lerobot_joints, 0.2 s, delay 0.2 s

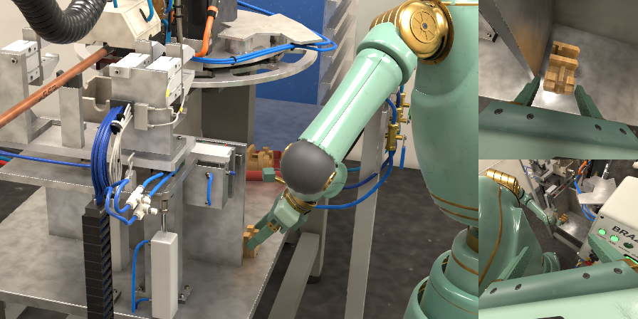R joints 100 42 -40 139 -89 86 -14, 281 -44 568, 0 76 -65, 100 6 7, 110. L joints -19 55 -28 123 9 -90 -47, 289 408 49, 44 47 -77, 72 -70 -1, 68. Torso joints 264. Camera -959 1200 904, 78 -46 -42, -50 -87 3
{"right_j1.pos": 99.7, "right_j2.pos": 42.0, "right_j3.pos": -40.4, "right_j4.pos": 138.6, "right_j5.pos": -88.9, "right_j6.pos": 86.4, "right_j7.pos": -14.2, "right_grip.pos": 100, "left_j1.pos": -19.3, "left_j2.pos": 54.6, "left_j3.pos": -28.4, "left_j4.pos": 122.7, "left_j5.pos": 9.3, "left_j6.pos": -89.6, "left_j7.pos": -47.4, "left_grip.pos": 62, "t1.pos": 264.1}

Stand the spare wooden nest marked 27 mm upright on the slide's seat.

{"right_j1.pos": 99.7, "right_j2.pos": 42.1, "right_j3.pos": -40.4, "right_j4.pos": 138.6, "right_j5.pos": -88.9, "right_j6.pos": 86.4, "right_j7.pos": -14.3, "right_grip.pos": 100, "left_j1.pos": -15.8, "left_j2.pos": 54.1, "left_j3.pos": -30.0, "left_j4.pos": 116.6, "left_j5.pos": 8.2, "left_j6.pos": -84.0, "left_j7.pos": -49.1, "left_grip.pos": 62, "t1.pos": 264.1}
